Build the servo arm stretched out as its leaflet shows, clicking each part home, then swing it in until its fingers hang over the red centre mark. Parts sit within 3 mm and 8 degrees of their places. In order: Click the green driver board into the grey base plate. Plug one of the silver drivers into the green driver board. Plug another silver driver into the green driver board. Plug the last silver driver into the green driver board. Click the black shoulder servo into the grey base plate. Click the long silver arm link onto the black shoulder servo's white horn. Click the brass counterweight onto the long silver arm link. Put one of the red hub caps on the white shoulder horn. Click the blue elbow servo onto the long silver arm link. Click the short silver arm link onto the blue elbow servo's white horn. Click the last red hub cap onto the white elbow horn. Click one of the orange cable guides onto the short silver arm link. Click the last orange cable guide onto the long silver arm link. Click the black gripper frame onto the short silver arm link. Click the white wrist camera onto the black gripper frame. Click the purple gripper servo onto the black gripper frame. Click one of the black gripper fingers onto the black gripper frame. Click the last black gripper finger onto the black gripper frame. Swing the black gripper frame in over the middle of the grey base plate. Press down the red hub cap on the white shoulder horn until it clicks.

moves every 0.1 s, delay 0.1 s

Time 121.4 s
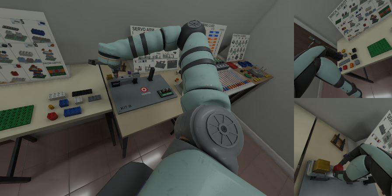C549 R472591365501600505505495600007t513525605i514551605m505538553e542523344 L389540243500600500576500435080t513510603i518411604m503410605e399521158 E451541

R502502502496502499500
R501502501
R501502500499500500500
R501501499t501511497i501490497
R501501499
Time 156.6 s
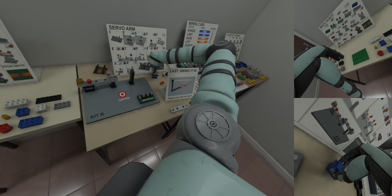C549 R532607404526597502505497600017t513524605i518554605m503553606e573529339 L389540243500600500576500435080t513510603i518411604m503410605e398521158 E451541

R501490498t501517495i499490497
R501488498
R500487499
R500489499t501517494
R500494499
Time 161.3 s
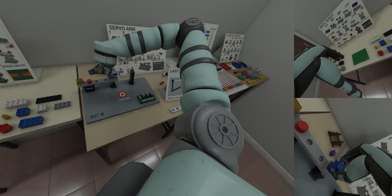C549 R466588362522596516448497585015t512525604i518553605m503553605e540522344 L389540243500600500576500435080t513510603i518411604m503410605e399521158 E451541

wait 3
R501499499
hold
R502499499
hold
R501499500
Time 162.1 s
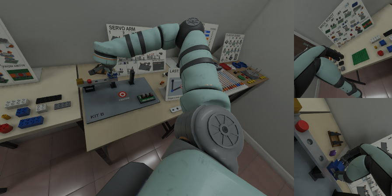C549 R466589362522596517448497585015t512525604i518553605m503553605e540522344 L389540243500600500576500435080t513510603i518411604m503410605e399521158 E451541

hold
R501499499
R501502499500501499500
R500504499500501497500
R500504499500501497500
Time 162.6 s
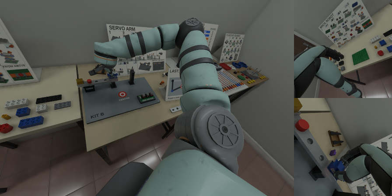C549 R466590362522596516448497586015t512525604i518553605m503553605e539522344 L389540243500600500576500435080t513510603i518411604m503410605e398521158 E451541

R501503499
R502504500
R502504500
hold
R501503500
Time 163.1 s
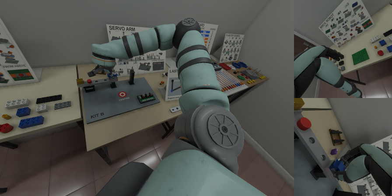C549 R466591362525595516449498586015t512525604i518552605m503552605e537522344 L389540243500600500576500435080t513510603i518411604m503410605e398521158 E451541

R501500500
R502498500
R502497500
R501496500
hold
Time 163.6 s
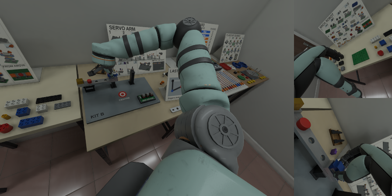C549 R466590362525595516449499586015t512525604i518552605m503552605e538522344 L389540243500600500576500435080t513510603i518411604m503410605e399521158 E451541

R502497499500500500500
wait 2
Rt501509498i499495499m500497499
Rt499500500i500499500m500499500
Rt500499500i500501500m500501500
Rt500499500i500501500m500502500
Rt500498500i500502500
Rt500497500i500502500m500503500
Rt500494500i500507500m500507500
Ri500505500
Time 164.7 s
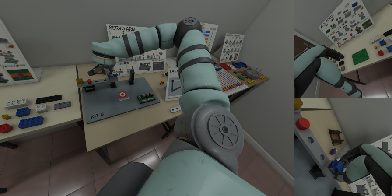C549 R466590362525595516449499586021t513522605i518556605m503555606e538522344 L389540243500600500576500435080t513510603i518411604m503410605e399521158 E451541

Rt500497500
Ri500501500
hold
hold
R501492499
R500480499
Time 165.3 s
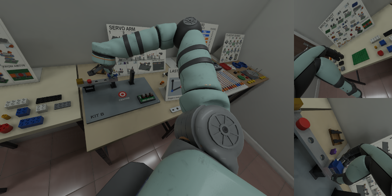C549 R466589362525595516449499586032t513517605i518561605m503562606e538522344 L389540243500600500576500435080t513510603i518411604m503410605e399521158 E451541

R501466499
R501455500
R501451500
R501451499
R501458499
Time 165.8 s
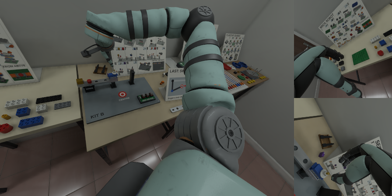C549 R466568362525596516449499586032t513517605i518561605m503562606e541514341 L389540243500600500576500435080t513510603i518411604m503410605e398521158 E451541

R501470500
R500482500
hold
hold
hold
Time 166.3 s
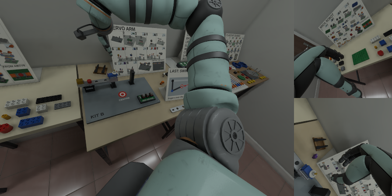C549 R466557362525595516449499586032t513517605i518561605m503562606e542509339 L389540243500600500576500435080t513510603i518411604m503410605e398521158 E451541

B499498498
B496490492
B492479483
B487468474
B483458466
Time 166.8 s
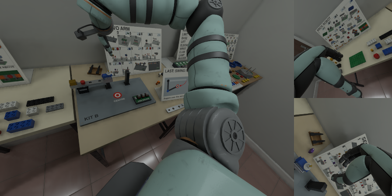C549 R467557362526595517449499586032t513517605i518561605m503562606e542509339 L389540243501600500576500435080t513510603i518411604m503410605e400521157 E451541

B480451460
B478446455
B476443452
B476442451
B476443453
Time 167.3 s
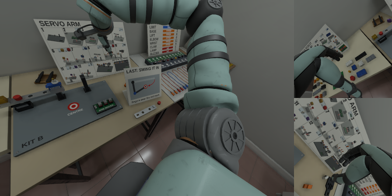C549 R466557362525595516449499586032t513517605i518561605m503562606e537509337 L389540243500600500576500435080t513510603i518411604m503410605e397521153 E451541

B477446456
B480452460
B484460466
B487468473
B492478482
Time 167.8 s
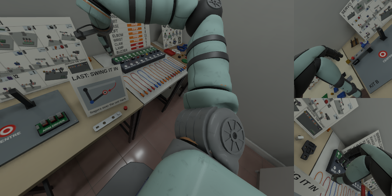C550 R465557362525596516449499586032t513517605i518561605m503562606e538509337 L388539243500600499576500435080t513510603i518411604m503410605e396521154 E451541

B496490491
hold
hold
hold
hold
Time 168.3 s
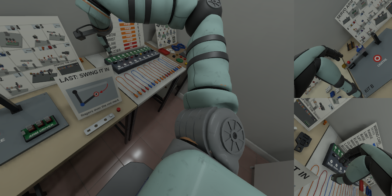C549 R466557362525595516449499586032t513517605i518561605m503562606e542509339 L389540243500600500576500435080t513510603i518411604m503410605e399521158 E451541

hold
R503498500
hold
hold
hold
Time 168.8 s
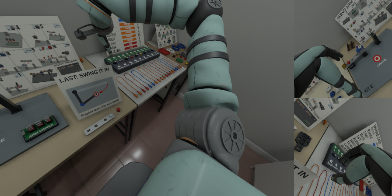C549 R466557362525595516449499586032t513517605i518561605m503562606e542509339 L389540243500600500576500435080t513510603i518411604m503410605e398521158 E451541

hold
E511498
E535495
E568490
E600485
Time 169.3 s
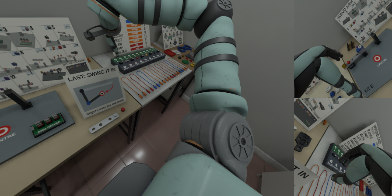C550 R477557364526595514456499590032t513517605i518561605m503562606e551509334 L390540252500600500570500429080t513510603i518411604m503410605e393521166 E456540

E624482
E636480
E634481
E617483
E589487
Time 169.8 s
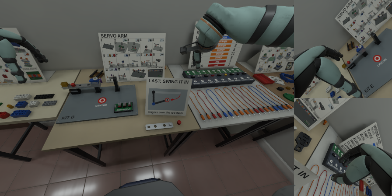C549 R566558349529595494522499598032t513517605i518561605m503562606e606510279 L428540315500600500511500401080t513510603i518411604m503410605e377522246 E495534

E553492
hold
hold
hold
hold
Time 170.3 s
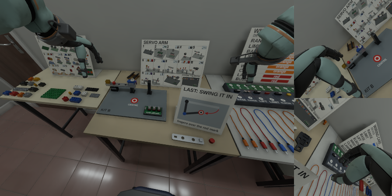C547 R593558329527595488544499590032t513517605i518561605m503562606e615511253 L451541329500600500487500401080t513510603i518411604m503410605e385522274 E509532

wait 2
L513507494t500498501i500502501m500503500
L527516488t500492501i500508501m500508500
L538522484t500489501i500511501m500512500
L546527481t500487500i500512500m500512500
L549529480501501500500t500489500i500511500m500512500
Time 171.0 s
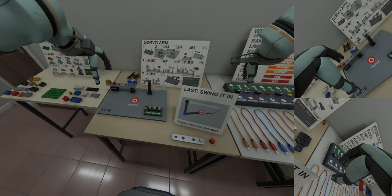C547 R593558329527595488544499590032t513517605i518561605m503562606e615511253 L461548325500600500487500401072t513503605i518419606m504418605e389523280 E509532

L549529480t500495500i500501500m500504500
L548530479500501499500t500489500i500507500m500505500
L548530480t500497500i500502500m500502500
L548530480500501499500t500497500i500504500m500505500
L548529480501501499500t500492499i500504499
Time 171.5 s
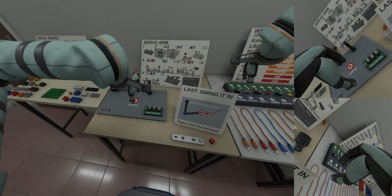C547 R593558329527595488544499590032t513517605i518561605m503562606e615510252 L489565315499600501486501401047t513489605i518430606m504429605e411523297 E509532

L547530480501501499500t501478496i500514498m500507499e556515519
L547530480t500497500i500503500m500502500
L547531480500501499500t500508501i500497501m500499500
L547531480
L546531481
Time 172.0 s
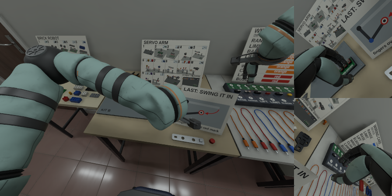C547 R593558329527595488544499590032t513517605i518561605m503562606e614510252 L516583305499600502484502401034t513482604i518436605m504434605e443528306 E509532

L545532482501501499500e551527495
L541531483e544531493
L534528485
L524523490
L514516494
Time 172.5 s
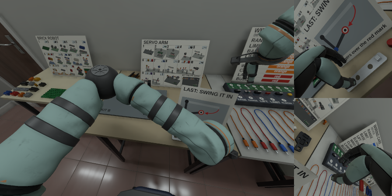C547 R592558329527595488544499590032t513517605i518561605m503562606e614510252 L539601296499600503483502401043t513488605i518433606m504433605e470540303 E509532

L505508497
hold
hold
hold
hold
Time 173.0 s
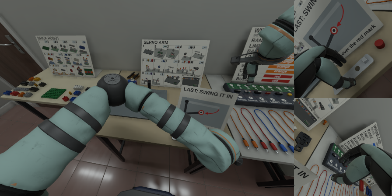C547 R592558329527595488544499590032t513517605i518561605m503562606e614510253 L544606294500600503483502401043t513488605i518433606m504433605e474544301 E509532

hold
L499497499
hold
L498497499
hold
hold
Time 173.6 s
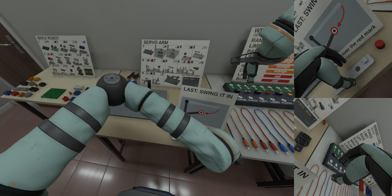C547 R592558329527595488544499590032t513517605i518561605m503562606e614510252 L543605294500600502483502401043t513488605i518433606m504433605e474544301 E509532

L499499499
L499504499500500499500
L499514500
L499517500
L499513500
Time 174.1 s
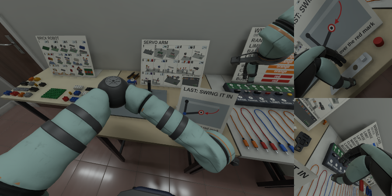C547 R592558329527595488544499590032t513517605i518561605m503562606e614510253 L543610295501600502483502401043t513488605i518433606m504433605e474546302 E509532

L498508500
hold
hold
Lt499496500i500503500m500503500
Lt499494500i500505500m500505500
L499499499i500505500
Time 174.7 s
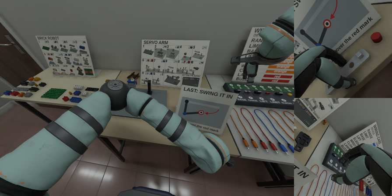C547 R592558329527595488544499590032t513517605i518561605m503562606e614510253 L543613295501600502483502401042t513488605i518433606m504433605e474549302 E509532

Lt500495500i500506500m500505500
Lt500495500i500507500m500505500
Lt500495500i500507500m500505500
Lt500495499i500501499m500505500
Lt500494499m500505500
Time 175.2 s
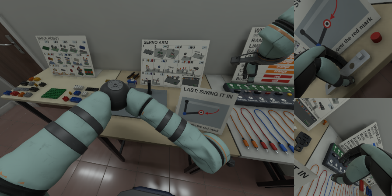C547 R592558329527595488544499590032t513517605i518561605m503562606e614510253 L543613295501600502483502401028t513483605i518443606m504441605e474549302 E509532

Lt500499500m500505500
Lt500496499i500504499m500501499
Lt501489498i500509499m500502499
Lt501483496i500511498m500504498
Lt501483496m500505498
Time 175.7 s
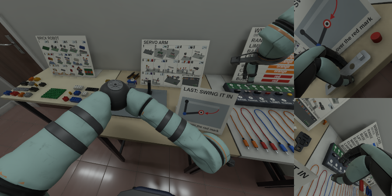C547 R592558329527595488544499590032t513517605i518561605m503562606e614510253 L543613295501600502483502401025t513481604i518445605m504444605e474549302 E509532

Lt501483496i499510497m500506498
L499497499i499511497
L499494499
L499490500
L499488499
L499487499500501500500
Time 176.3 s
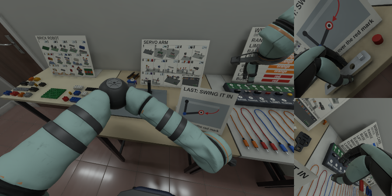C547 R592558329527595488544499590032t513517605i518561605m503562606e614510252 L543611295501600502483502401023t512480605i518445605m503444605e474548301 E509532

L499488499
hold
L499497499
hold
hold
L489490507
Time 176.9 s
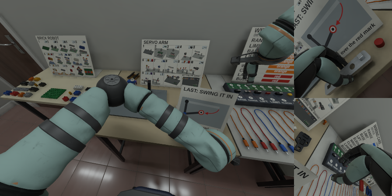C547 R592558329527595488544499590032t513517605i518561605m503562606e614510252 L543607295501600502482502402023t512480605i518445605m503444605e473545302 E509532

L478482516501499500500e475493510
L469476523
L462473528500499501500
L460472532500498501500
L461473534500498502500
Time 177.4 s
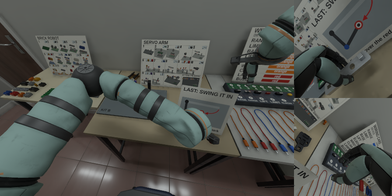C547 R592558329527595488544499590032t513517605i518561605m503562606e614510252 L528597306501600503484503401023t512480605i518445605m503444605e458540306 E509532

L463475537500498502500
L464477539501498501500
L465479542501498501500e460503498
L468480544500498502500e467505497
L470482546500498502500
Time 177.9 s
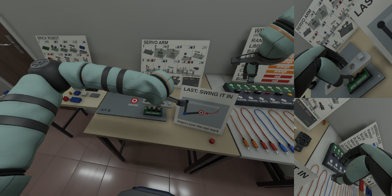C547 R593558329527595488544499590032t513517605i518561605m503562606e615510252 L508584328498600503487503401023t512480605i518445605m503444605e433536307 E509532

L472483547501498501500
L474485549502498501500
L477487550501498501500
L480491551501498501500
L483493550
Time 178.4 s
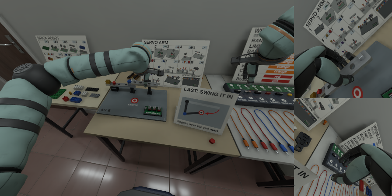C547 R593558329527595488544499590032t513517605i518561605m503562606e615510252 L494577356496600503491502400023t512480605i518445605m503444605e423538305 E509532

L488498543501499500500
L492503533
L497508518502499500500
L500510506
L501506500
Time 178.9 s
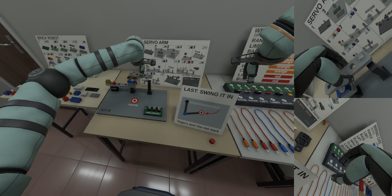C547 R593558329527595488544499590032t513517605i518561605m503562606e615510252 L488579374495600503493503400023t512480605i518445605m503444605e427542306 E509532

L500501498
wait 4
L500498498
hold
hold
L500500498499501501500
